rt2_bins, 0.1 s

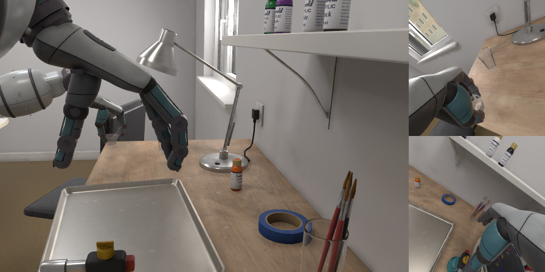R 601 30 273, 0 0 -100, 100 0 0, 119, tips 21 -14 152, 30 130 154, 6 130 155. L 477 877 64, 1 1 -100, -78 -62 -1, 34, tips 21 -29 153, 30 -81 154, 6 -84 154. Camera 655 -423 421, 12 96 -27, 99 -13 1

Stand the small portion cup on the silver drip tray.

0 128 128 128 128 128 128 0 128 128 128 128 128 128 128 128 128 131 119 130 128 128 126 215 128 128 128 128 128 128 128 128 128
